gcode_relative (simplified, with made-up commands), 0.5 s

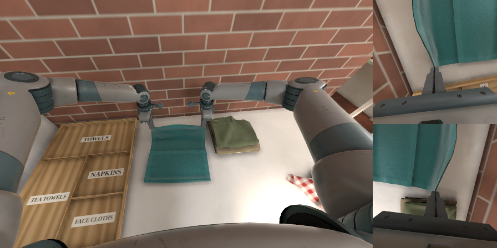R 634 -169 922, 1 0 -100, 100 -5 1, 3. L 658 142 923, 4 0 -100, -99 11 -4, 3. Base. Head -7 51. Camera 134 -9 1570, 63 -7 -78, -11 -99 0

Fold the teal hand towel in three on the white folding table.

T1 G91 G1 X-90.5 Y7.0 Z14.8 A-0.4 B-5.7 C-0.7 S0.0
T2 G91 G1 X-89.4 Y9.9 Z16.6 A-0.3 B-5.4 C0.4 S4.2
